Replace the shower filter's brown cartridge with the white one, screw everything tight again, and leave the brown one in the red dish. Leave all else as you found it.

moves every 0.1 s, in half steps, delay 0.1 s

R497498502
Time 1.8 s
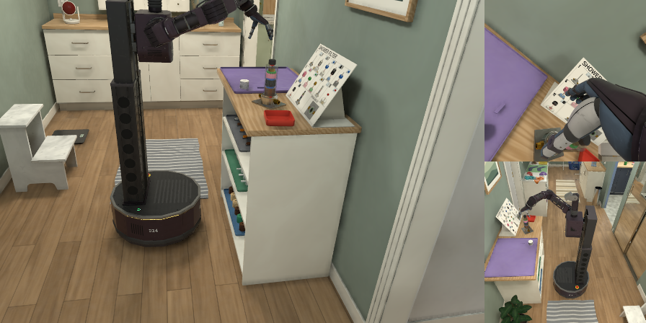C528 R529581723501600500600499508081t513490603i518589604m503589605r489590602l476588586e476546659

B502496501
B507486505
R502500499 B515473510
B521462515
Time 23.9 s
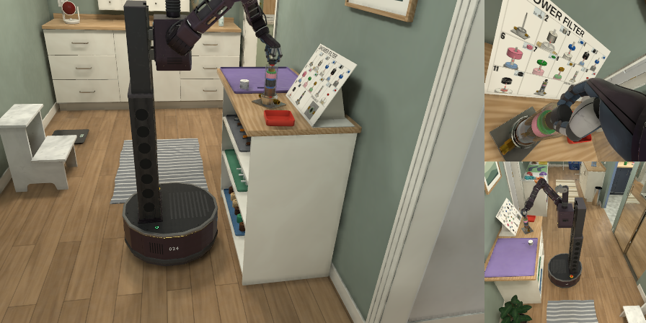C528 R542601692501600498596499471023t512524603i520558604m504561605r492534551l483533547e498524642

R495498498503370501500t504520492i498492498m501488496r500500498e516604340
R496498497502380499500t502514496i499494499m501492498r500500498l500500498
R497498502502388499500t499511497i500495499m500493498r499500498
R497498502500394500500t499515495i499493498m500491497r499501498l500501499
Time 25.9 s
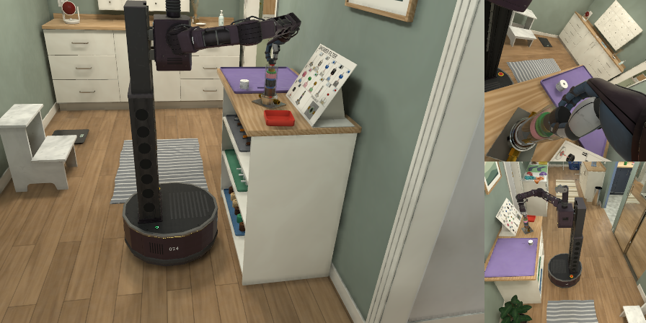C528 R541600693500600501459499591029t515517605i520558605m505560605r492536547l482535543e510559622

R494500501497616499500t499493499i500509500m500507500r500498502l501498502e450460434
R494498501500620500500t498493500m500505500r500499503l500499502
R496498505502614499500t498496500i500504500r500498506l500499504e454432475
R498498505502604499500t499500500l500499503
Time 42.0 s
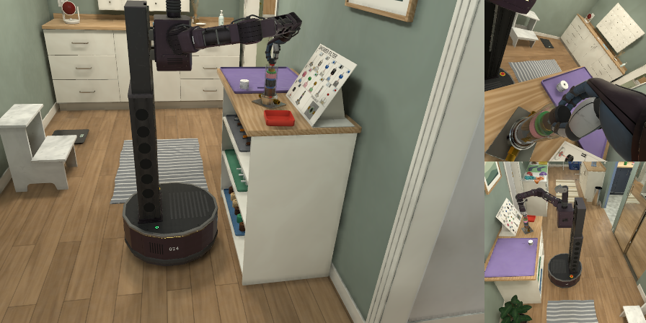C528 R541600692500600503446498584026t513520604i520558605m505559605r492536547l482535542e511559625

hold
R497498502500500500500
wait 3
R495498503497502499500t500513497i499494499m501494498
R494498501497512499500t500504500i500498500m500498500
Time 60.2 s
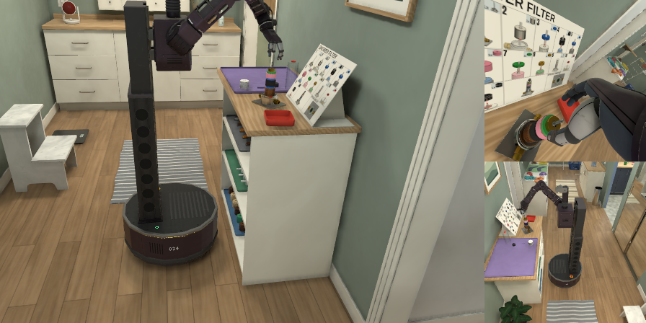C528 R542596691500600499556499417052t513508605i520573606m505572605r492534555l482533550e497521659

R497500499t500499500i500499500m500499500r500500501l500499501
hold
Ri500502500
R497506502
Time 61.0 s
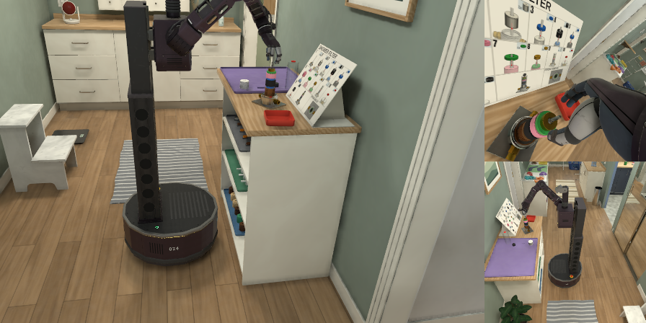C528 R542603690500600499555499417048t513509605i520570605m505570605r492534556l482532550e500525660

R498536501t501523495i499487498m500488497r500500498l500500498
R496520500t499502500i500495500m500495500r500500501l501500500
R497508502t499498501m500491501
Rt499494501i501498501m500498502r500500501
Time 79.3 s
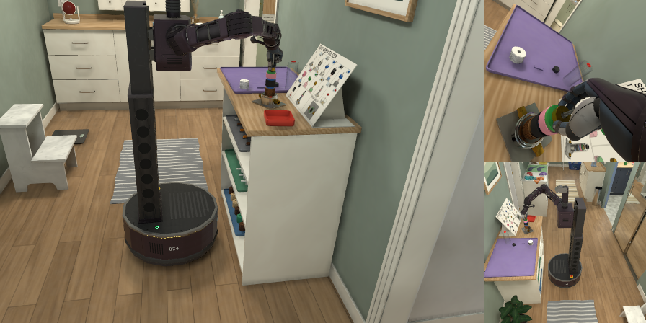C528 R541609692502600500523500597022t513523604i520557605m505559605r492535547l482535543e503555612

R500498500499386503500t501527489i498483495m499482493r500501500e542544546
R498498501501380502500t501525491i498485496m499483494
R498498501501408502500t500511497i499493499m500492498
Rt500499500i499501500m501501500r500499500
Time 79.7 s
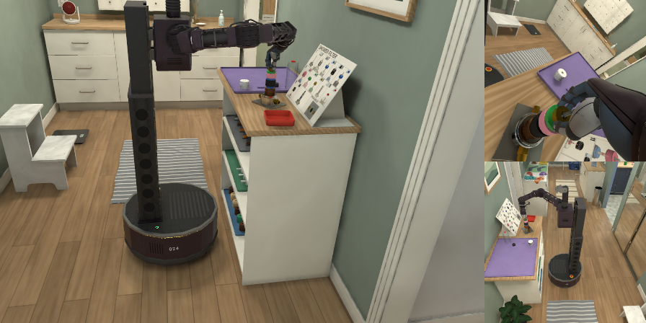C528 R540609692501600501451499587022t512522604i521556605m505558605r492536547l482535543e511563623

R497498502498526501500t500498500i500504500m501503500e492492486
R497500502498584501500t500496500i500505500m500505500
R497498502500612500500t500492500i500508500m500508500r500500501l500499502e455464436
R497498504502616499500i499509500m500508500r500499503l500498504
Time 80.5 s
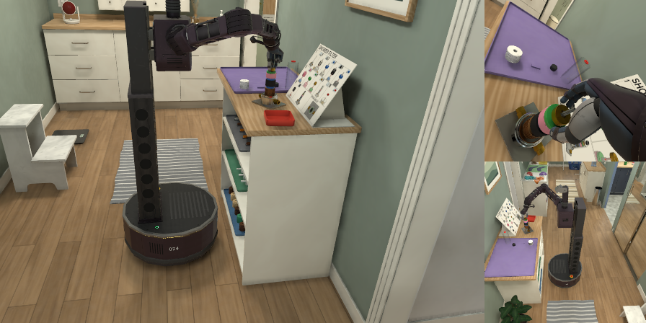C528 R542609692501600500556500583041t512513604i520567605m506567605r492534553l482533546e500548613

R500500504500598500500r500500502e515508515
R504500503502606499500l500500501
R503498505501616497500l500500501e529472568
R501498506499624498500r500500501l500500501e523436606
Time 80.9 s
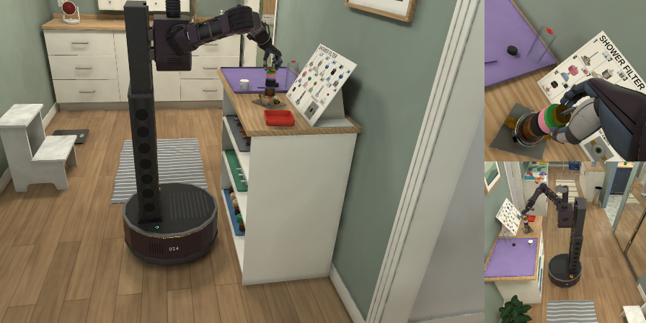C528 R542609691500600500597500526041t512513604i520566605m506566605r492534555l482533548e504546620

R501500506498628501500l500500501e505402644
R501498502497630499500t500505500i500495500m500495500l501500502e485398662
R502496499497630499500t501504500i500498500m500498500e479426659
R500496500497626499500t502520497i499490499m499491498r500500498l501500500e487466633
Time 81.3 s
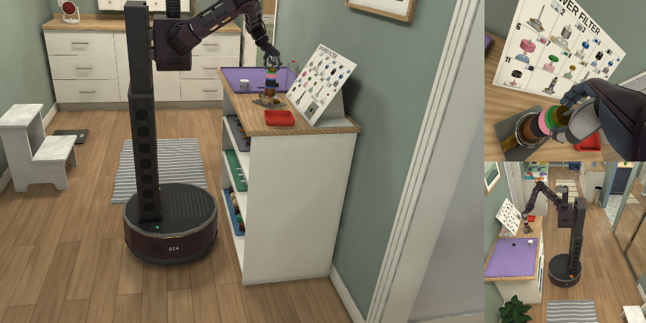C528 R542609690500600500581500442035t512516604i520563605m506563605r492534555l482533549e503529649

R498496501499584498500t500507500i500492500m500495500r499500500l500500501
R498498501497538499500t500501500i500499500m500499500r499500500
Rt501516495i499493498m500492497r500500499l500500499
R497500499500494500500t505537482i498483494m499482492r500500497l500500498e497494502
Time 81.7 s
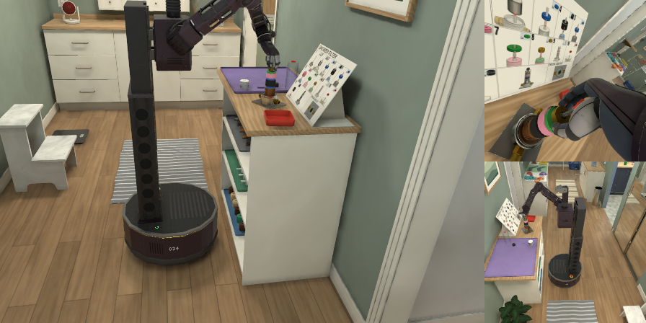C528 R541609690500600499554499416026t513520604i519558605m505559604r491534555l482533550e503528659

R498500501500454500500t508548468i497475489m499476488e489486472
R497498499500406500500t507546469l501500498
R495500498501378502500t507547467i498473488m500474487r500500498l501501498e495504388
R492500498501370502500t501544470i503472488m504477489r500500498e512550349
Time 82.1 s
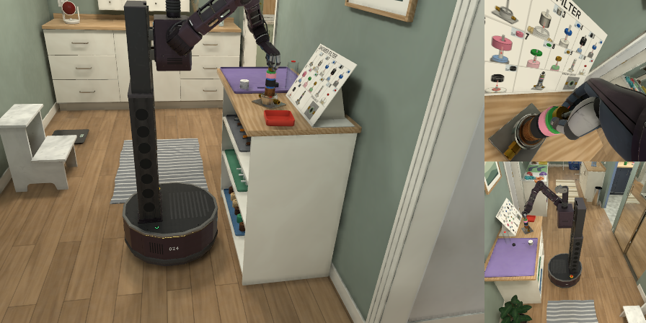C528 R542609691501600499589499454017t522527602i514558604m500555603r491534552l482533547e501527648

R493498499501370502500t495539475m504479490r500500498l500500498e515594331
R497500502501372502500t492536479i498478492m502480491r500500498l500500498e503602345
R497500502502380499500t489530485i499482494m501484493r500500498e487584383
R494500501502390499500t487525489i499487496m500487495r500501498l500500498
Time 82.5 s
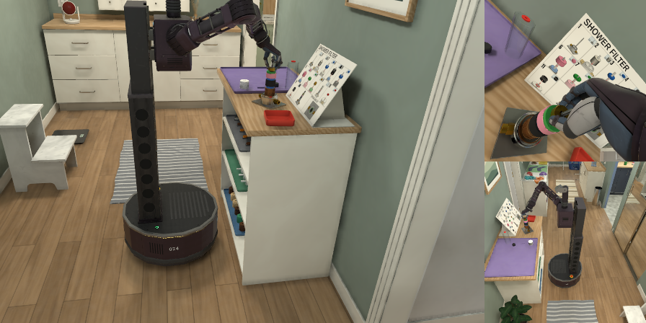C528 R542609691501600499592500539021t517524604i520557605m507558605r492534550l482534545e502544620

R496500500502400499500t489517494i499491498m498490497r500501498l500501498
R501500497500404500500t494508498i499496500m500493498r500501498e497550463
R503500496501406502500t500504499i500499500m500494498
R504502495501404502500t502503499i500501500m500495498r500501499
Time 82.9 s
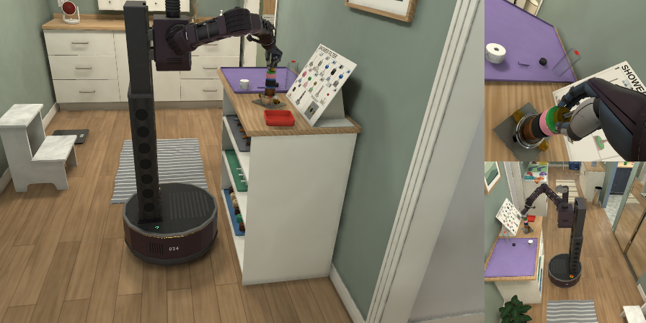C528 R541609692501600499548500588023t509523604i520556605m506560605r492535547l482535543e502553612

R503502498503398501500t502506499i499499500m500493498
R502500499503390501500t501511497i499495498m500490497r500501500
R502500499500380500500t501523492i498488496m499485495r500500501l500500501e544536558
R500500500501384502500t504535483i497481493m499479491e546520575
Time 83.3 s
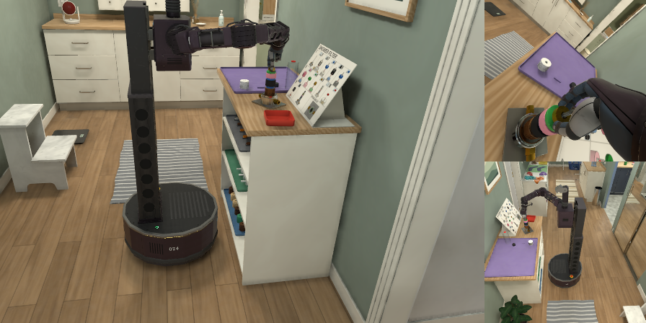C528 R541609692501600500477500597022t512523604i520557605m506560605r492536547l482535543e508563618

R499500503503424501500t504535482m498478490
R499500503t504537481i497481493m498477490r500501499
Rt503535483i498483494m498479491l500500499
Rt502531486i499484495m502481492
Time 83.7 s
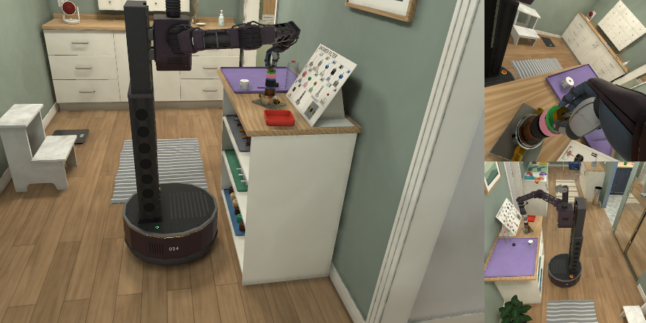C528 R540609692500600501447499584020t513524604i519556605m499558604r492536547l481535544e512564624

R503500505500500500500t501526489i499487496m505484493
Rt500513496i499494498m502492497
R499500503500504500500t499500500i499500500m497499500l500500501
R499500503500534500500t499498500i499503500m496502500e486490476
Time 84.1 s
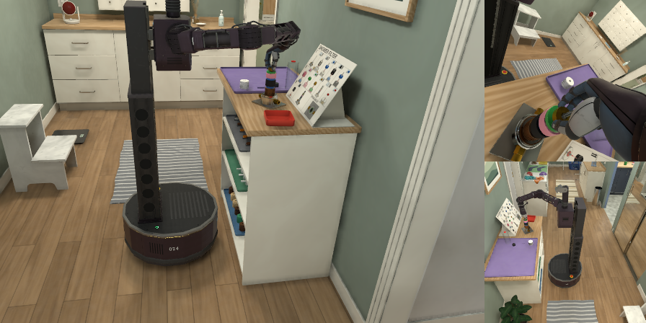C528 R540609692500600501447499585022t514523604i520556605m502558605r492536547l481535543e512564624

R500500504500582500500t499497500i499504500m497504500
R497500504500610500500t499491500i499509500m499509500r500500501l501499502e454466434
R495498503502618499500t499490500i500509500m503509500r500500503l501499503
R496498505502610499500t500493500i500508500m504503500r500499503l501498504e458432471
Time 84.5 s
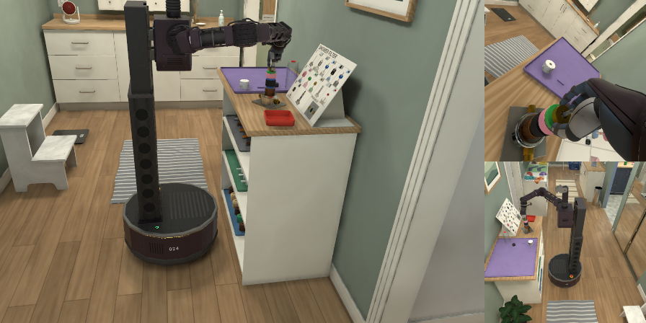C528 R541609692500600500509500600038t513515604i519564605m500566605r492536548l482534545e504558614

R497498506502598499500t500498500i501501500m505499500r500498505
R496498505502586499500r500499503l500499503e478440505
R496498505500584500500e495478507
R497498504500592500500r500500502e513510511
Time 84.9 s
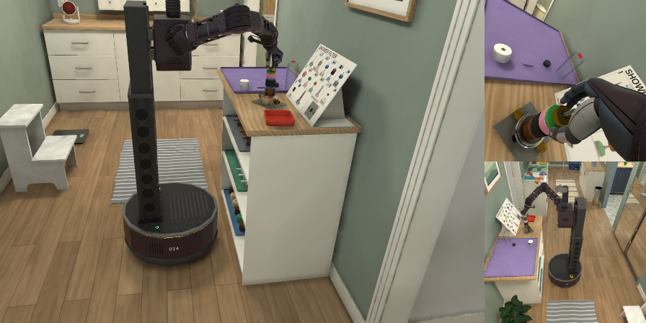C528 R541609692501600500566500575040t513513604i520566605m505565605r492535552l482533549e500547614

R502498503500602500500l501500501
R503498505502612499500
R501498506500622500500r500500501e526450596
R501500506497626499500r500500501e511414634
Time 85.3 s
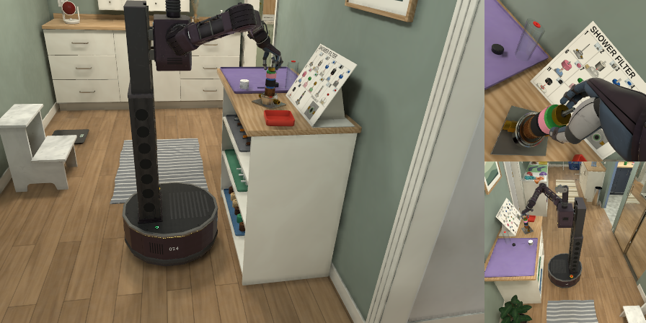C528 R542609691500600501600500509040t513513604i520566605m505565605r492534554l482533550e505544624

R501500502497630499500t500502500i500498500m501498500r500499502e488392663
R502498499497632499500t500505500i500490500m501495500r500499501e475410668
R502496499497630499500t500507500i500493500m500493500e483456642
R500496500497594499500t500507500i500494500m500494500
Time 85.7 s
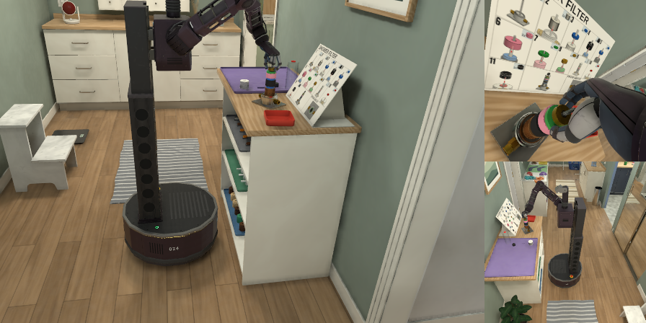C528 R542609690500600500570500429031t513517604i520559605m506561605r492534555l482533550e503528654

R498498501497546499500t501516497i499495499m499493498r500500499l500500499
R498498501t503529489i498488496m499487494r500500497l500500498
R497498502500498500500t506544474i497478491m499478489
R497498499500462500500t507547468i497476489m499476487l501500498
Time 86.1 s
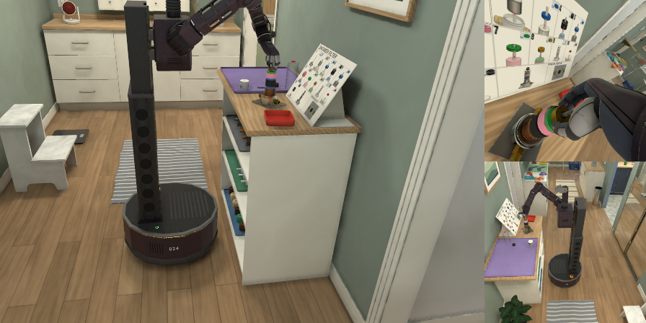C528 R542609690500600499555499416022t513523604i520557605m504558604r492534553l482533548e503529659

R497498499500414500500t507547468i497473488m499473486r500500498l501500498e486484439
R495498498500382500500t506545470i497474489m499473487r500500498e488494401
R495498498501370502500t505541476i497478492m498477490r500500498l500500498e503536358
R496498500501370502500t503535482i498482494m499480492r500500498l500500498e515582334
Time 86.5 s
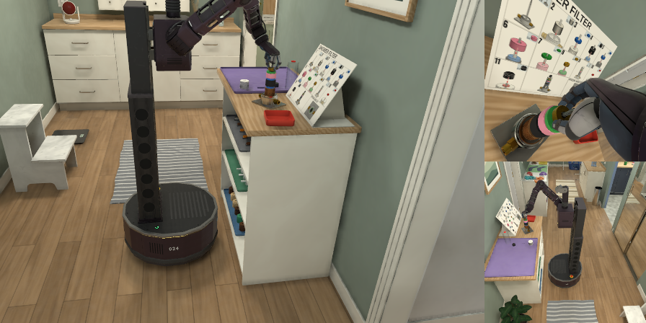C528 R542609691500600499596499471021t514524604i520556605m506559605r492533551l483533546e502529642

R495498498503370501500t502528488i498486495m498484494r500500498e503596342
R495498498502380499500t502521493i497491497m496487495r500500498l500500498
R496498500499388498500t501512497i497495499m497491498r500500498l500501498
R496498500500396500500t500507498i498496499m500494498r499501498l500501499
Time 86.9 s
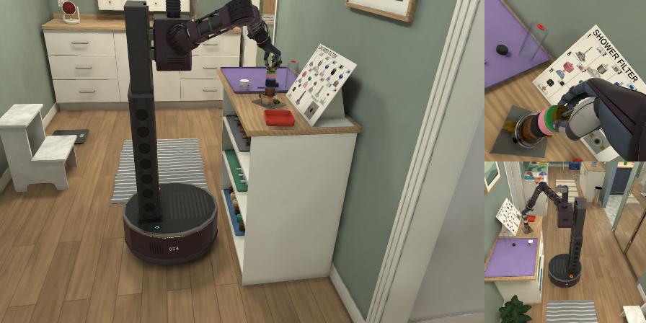C528 R542609692501600499581500559023t513522604i520557605m505559605r492533548l482533543e501544618

R496498497502404499500t500505499i499498500m500495499e491530464
R496498497502410499500t500506499i499496499m500494498l500501500
R497498499502412499500t500512497i499493498m500491497r500502500
R497500499501404502500t501521493i499488496m500487495l500501500
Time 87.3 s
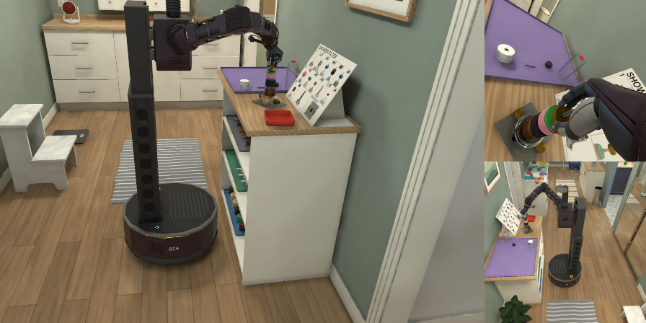C528 R541608692501600500539500592024t513522604i520557605m505559605r491534548l482534543e501551612

R499500498501396502500t502527490i498486496m500484494
R499500498501386502500t502527489i498485496e543552545
R497500499501380502500t501525490i498487496
R498498501503408501500t500511497i499494499m500492498
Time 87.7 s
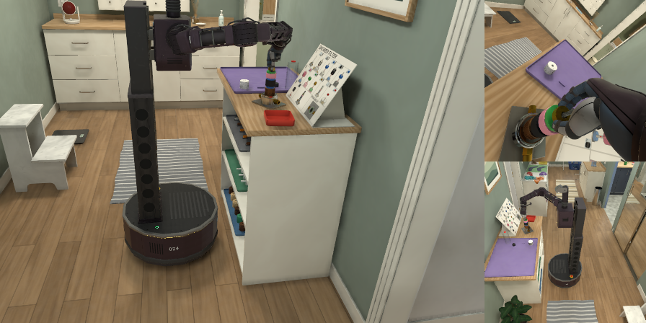C528 R541608692500600500465500594022t513523604i520556605m505559605r492536548l482535543e509562620

R497500502t500499500i500501500m500501500e517508530
R497500502499526498500t500498500i500503500m500503500e488486482
R497500502497584499500t500496500i500505500m500505500
R497498502500614500500t500492500i500508500m500507500r500499502l500499502
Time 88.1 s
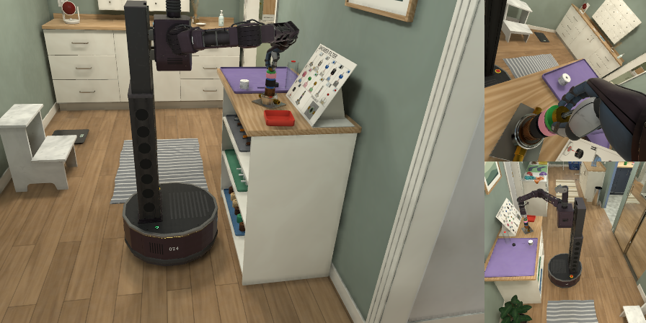C528 R541609692500600500471500596028t513520604i520559605m506562605r492536548l482535543e509561619

R497498502502616499500i500509500m500506500r500498503l500499503e454450450
R497498506502608499500t499495500i500505500m500503500r500497503
R497496506502598499500i500501500m500499500r500499504l501499505
R497496506502590499500m500499500r500500504e481448506
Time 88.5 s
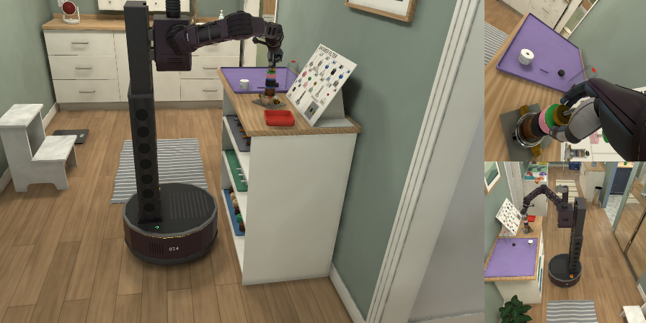C528 R541609692501600500543500590041t513513604i520566605m506567605r492533551l482533547e501550613

R497498504500590500500m500499500e498482508
R499500503500596500500r500500502e516514512
R502498503502604499500
R503498505502616499500r500500501
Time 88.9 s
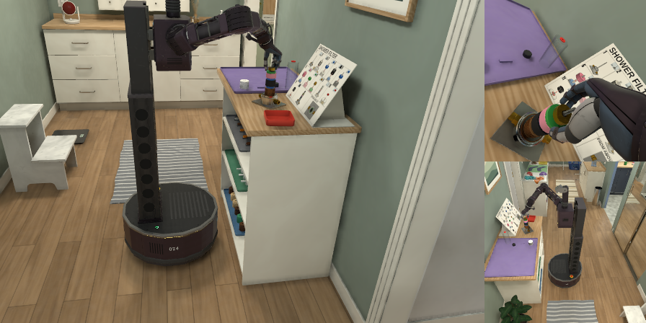C528 R542609691500600500593500536040t512513604i520566605m506566605r492533555l482533550e503548616

R501498506500624500500e524442604
R500500504497628499500e506404641
R501498502497630499500t500505500i500495500m500495500e484390665
R502496499496632497500e475414665
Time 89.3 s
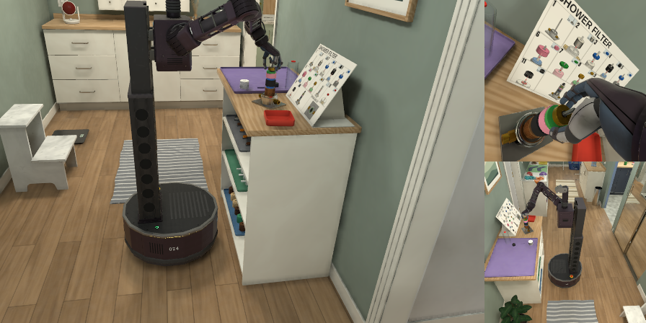C528 R542609691500600500592500462039t512514604i520565605m506565605r492534555l482533550e505533641

R502496499497626499500t500509500i500491500m500491500e485462637
R500496500497586499500t500505499i499498499m500497499
Rt502520495i499490498m499490497r500500498l500500499
R497500499500506500500t505536484i498482494m499482492l500500498
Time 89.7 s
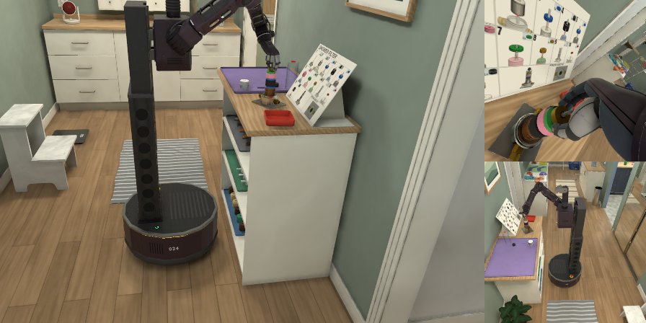C528 R541609690500600499554499416024t513521604i520557605m505558605r492534554l482533549e503528659

R497498499500494500500t507545474i497477491m499477489r500500497
R497498499500454500500t507546470i497476490m499477488l501500498
R497498499500408500500i497477490r500500498l501500498
R495498498501378502500t504542475i500478491m499479489r500500498e494504391
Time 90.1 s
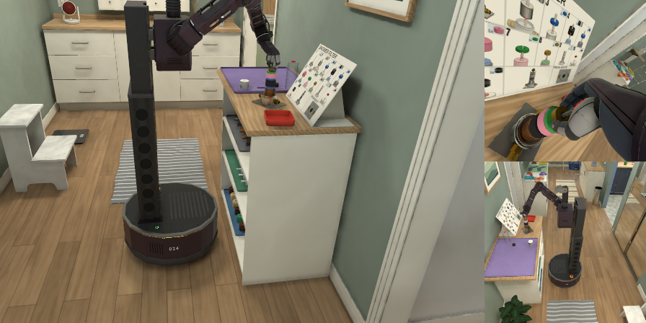C528 R542609690500600499576499436021t517523604i515557604m505557604r492533552l483533547e502527653

R493498499501368502500t499536481i502481493m500483492r500500498l500500498e504544356
R494498501501366502500t496531486i501485495m499485494r500500498l500500498e511588336
R494498501502370499500t495523491i499489497m498488496r500500498e500596349
R495498498502380499500t496515495i500493498m499492497r500500498l500500498
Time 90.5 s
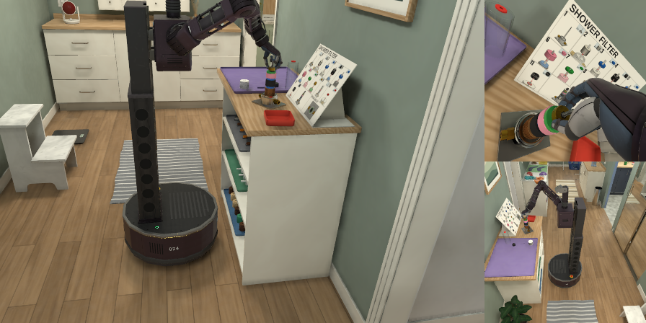C528 R542609691500600499598500519022t515523604i520557605m505558605r492533550l483533545e503540625

R496498497502392499500t495511497i500495499m500494498r500501498
R497498499502398499500t496507498i499497499m500495498l500501499
R499498498502402499500t498511497i499494499m500491497e493530467
R499498498502408499500t500520493i498490497m500487495r499501499
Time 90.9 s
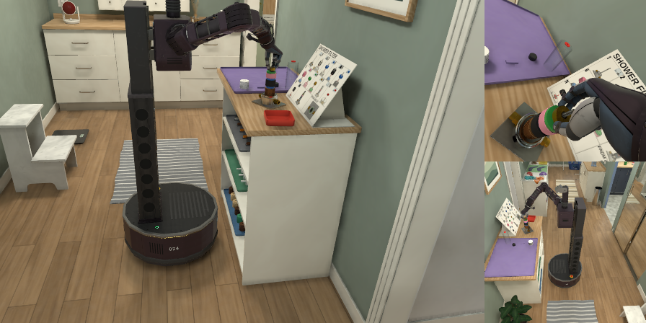C528 R541608692500600500562500578023t512522604i520557605m505560605r492534548l482534544e500547613

R499498498502406499500t502528488i498486495m499483493l500501500
R500498500502400499500t503533484i498483494m499480492r499501499
R502498499502392499500t504536482i497481493m499478490r500501499l500501499
R502498499502384499500t504536482i497481493m499477490e543540552
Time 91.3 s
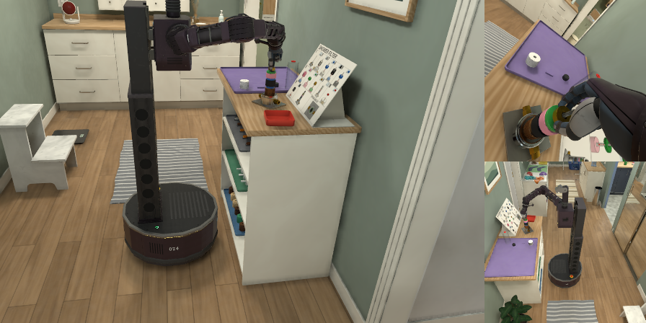C528 R541608692500600500500500600021t511524603i521556604m506559605r491535547l482535543e505559615

R500498500503382501500t504533484i497482494m498478491r500501500
R501498502503418501500t503530487i498485495m498482493
Rt502526490i498488497m502485495
R499498503t500521492i498491497m502488496
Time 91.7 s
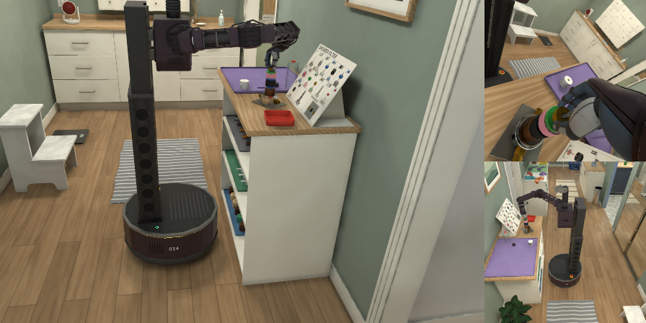C528 R540608692499600501447499585021t512523604i520555605m504558605r491536547l482535543e512563624

Rt499516495i499493498m501490497
R499500503500498500500t499508498i499497499m500494498r500501499
Rt498505499i499498500m500495499
Rm500494499
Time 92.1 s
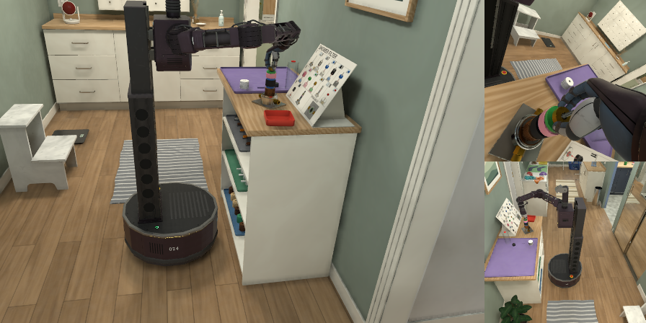C528 R540608692499600501446498584023t512521604i520556605m505559605r492537547l482535543e512563625

R499500503499502498500t499504499i500499499m500497499r500499500
R499500503499504498500t500501500i501499500m500499500
R498500501500530500500t500499500i501502500m500502500
R498500501500576500500t500497500i500504500m500504500e467480445
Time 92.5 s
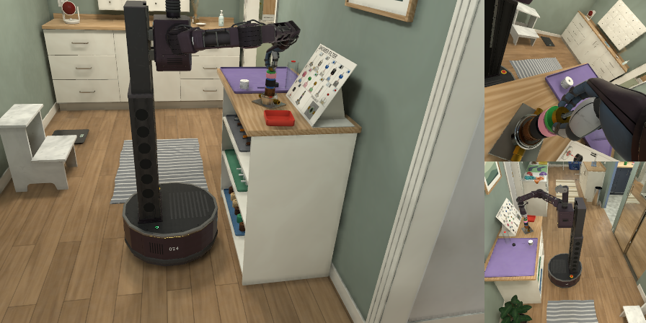C528 R540608692500600501453499588025t512520604i521556605m505559606r492536547l482535542e511563623

R498500501500608500500t500492500i500509500m500509500r500500501l500500501
R497498502500614500500i499509500m500508499r500499505l500499503
R496498505502610499500t501495500i499508500r500500504l501497504e458442466
R497498506502600499500i499502500m500500499r500499503l501498505
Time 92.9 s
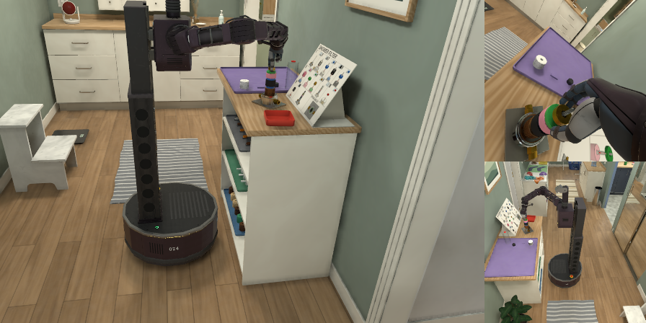C528 R541609692500600500525500597042t512513604i520566605m505568605r492535550l482534545e503554613

R496498505502590499500m500498500r500498503l500500502
R495498503500588500500i500498500m500497500r500498503l500500501e491462512
R497498504500594500500l500500501e509500511
R502498503502602499500r500500502l501499502e524512526
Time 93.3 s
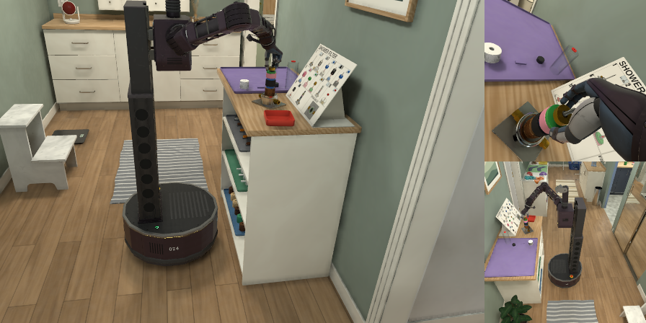C528 R541608691500600500577500564041t513513604i520566605m505566605r492533553l482533548e501546615

R505498504502610499500
R503498505500620500500e527458590
R499500507497628499500r500501501l500500501e515420629
R500498504497630499500t500501500i500499500m500499500e491396661
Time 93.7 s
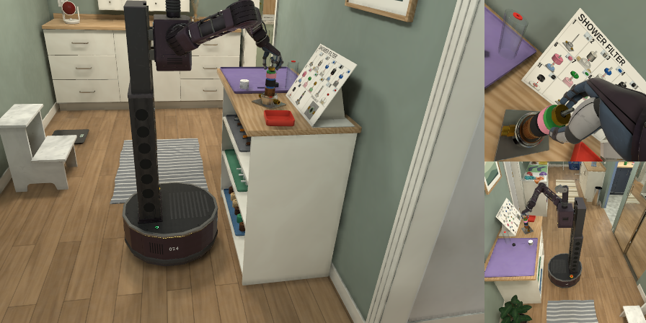C528 R542609691500600500599500489040t513513604i520566605m505565605r492533555l482532549e505539631

R501498502497630499500t500510500i500495500m500490500e477408668
R502496499497632499500t500511500i500494500m500494500e482450648
R500496500497600499500t500511500i500489500m500490500
R498498501498550501500t501512497i499493499m500495498r500500499l500501499
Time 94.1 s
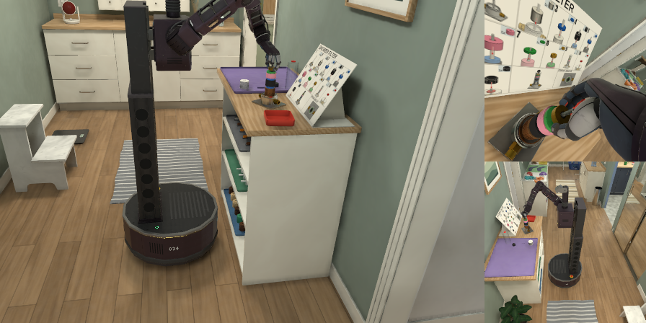C528 R541608690500600499559499419027t512520605i520559605m505559605r492534555l482532550e503528658

R497500499500512500500t504532486i498485495m500484493r500500498l500501498
Rt506541477i497482492m499480489l501500498
R497498502500468500500t504533484i498487495m499485493r500500498l501500498
R496498500498420501500t504537481i498481493m499480491r500500498l501500498e487484448
